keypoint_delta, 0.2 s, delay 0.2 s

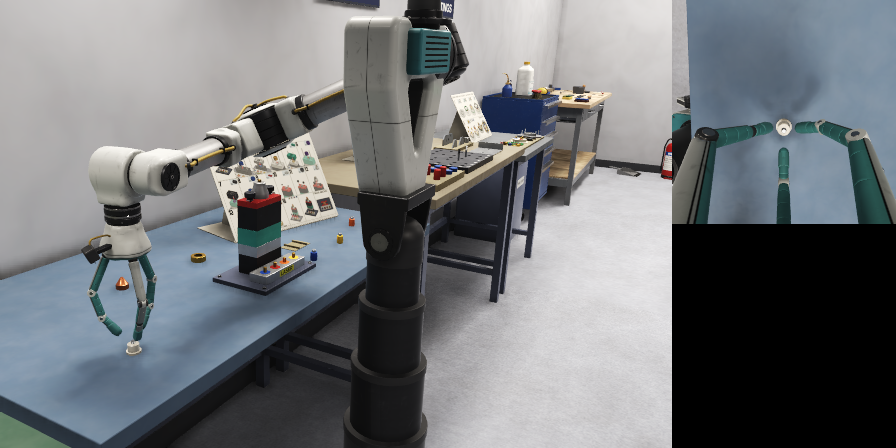R -355 501 970, 0 100 0, -62 0 78, 36, tips 0 -24 200, 20 12 199, -21 12 199. Base. Camera 548, 1 29 96, 100 -3 0

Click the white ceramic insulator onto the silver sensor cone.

R500531501502500496497500504t500500500i500500500m500500501 B500500500
